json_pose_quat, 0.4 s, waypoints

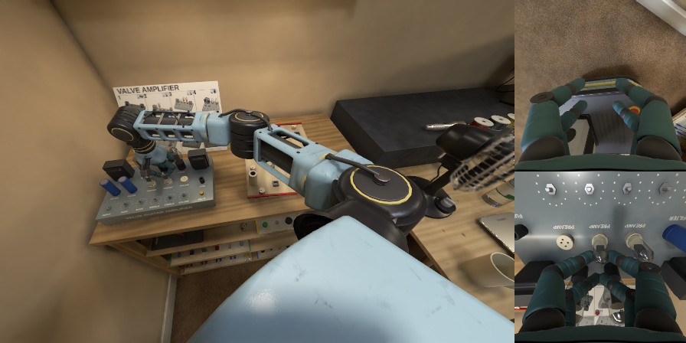R 622 -121 929, 17 -8 -98, 58 81 3, 13, tips 18 -14 129, 19 15 130, -19 4 128, -19 -6 128. L 50 316 418, -10 0 -100, 98 -17 -10, 40, tips 19 28 131, 19 -28 131, -19 -28 131, -19 27 131. Base. Head -47 50. Camera 102 -55 1399, 44 -47 -77, -73 -68 0
{"right": {"position": [0.622, -0.121, 0.929], "rotation": [0.091, 0.307, 0.947, -0.012], "gripper": 0.013, "thumb": [0.018, -0.014, 0.129], "index": [0.019, 0.015, 0.130], "middle": [-0.019, 0.004, 0.128], "ring": [-0.019, -0.006, 0.128]}, "left": {"position": [0.050, 0.316, 0.418], "rotation": [0.032, -0.765, -0.642, 0.038], "gripper": 0.040, "thumb": [0.019, 0.028, 0.131], "index": [0.019, -0.028, 0.131], "middle": [-0.019, -0.028, 0.131], "ring": [-0.019, 0.027, 0.131]}, "base": [0.000, 0.000, 0.000], "head": [-0.822, 0.874]}

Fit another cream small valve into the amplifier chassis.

{"right": {"position": [0.622, -0.121, 0.927], "rotation": [0.097, 0.306, 0.947, -0.019], "gripper": 0.020, "thumb": [0.018, -0.019, 0.129], "index": [0.019, 0.020, 0.130], "middle": [-0.019, 0.008, 0.128], "ring": [-0.019, -0.011, 0.129]}, "left": {"position": [0.051, 0.316, 0.418], "rotation": [0.033, -0.765, -0.642, 0.039], "index": [0.019, -0.028, 0.132], "middle": [-0.019, -0.028, 0.132], "ring": [-0.019, 0.028, 0.132]}, "base": [0.000, 0.000, -0.001], "head": [-0.819, 0.873]}
